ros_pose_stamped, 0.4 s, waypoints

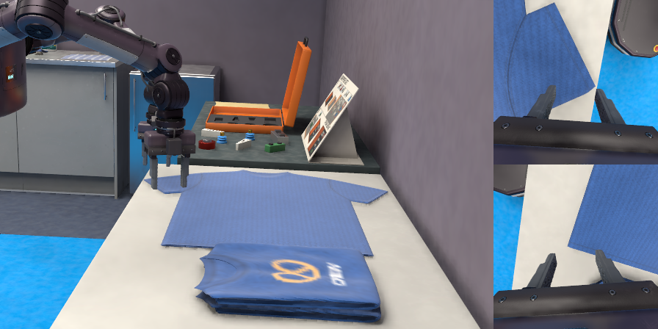R 573 -220 944, -1 0 -100, 91 40 0, 60. L 468 259 865, 0 0 -100, -100 -1 0, 60. Base. Camera 777 -1697 1387, -2 97 -26, 100 3 4
right_pose: {position: {x: 0.5727, y: -0.2204, z: 0.9439}, orientation: {x: -0.546, y: -0.838, z: 0.001, w: 0.003}}
right_gripper: {position: 0.0597}
left_pose: {position: {x: 0.4676, y: 0.2586, z: 0.8651}, orientation: {x: 0.711, y: -0.703, z: -0.001, w: 0.001}}
left_gripper: {position: 0.0600}
base: {forward: 0.0000, left: 0.0000, turn_left: 0.000}

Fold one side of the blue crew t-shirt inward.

right_pose: {position: {x: 0.6009, y: -0.2389, z: 0.8521}, orientation: {x: -0.702, y: -0.712, z: 0.000, w: 0.000}}
left_pose: {position: {x: 0.4673, y: 0.2586, z: 0.8510}, orientation: {x: 0.711, y: -0.703, z: -0.001, w: 0.001}}
base: {forward: 0.0002, left: 0.0002, turn_left: 0.000}
